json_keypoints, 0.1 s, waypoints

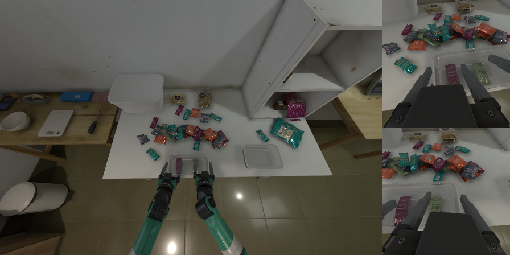R 406 -64 94, 78 -4 -62, -11 -99 -7, 70. L 397 96 95, 77 -11 -62, -9 -99 6, 70. Base. Head 0 63. Camera 263 0 809, 46 0 -89, 0 -100 0
{"right": {"points": [311.7, -59.3, 169.1, 410.3, -19.5, 97.6, 400.8, -108.6, 91.3]}, "left": {"points": [303.6, 108.3, 169.5, 392.7, 51.0, 97.6, 400.4, 140.3, 91.9]}, "base": [0.0, 0.0, 0.000], "head": [0.000, 1.098]}

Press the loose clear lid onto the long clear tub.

{"right": {"points": [309.8, -60.6, 170.1, 407.2, -20.1, 98.0, 399.3, -107.5, 91.9]}, "left": {"points": [301.9, 110.2, 170.3, 389.8, 51.6, 98.3, 398.8, 138.9, 92.2]}, "base": [0.1, 0.1, 0.000]}
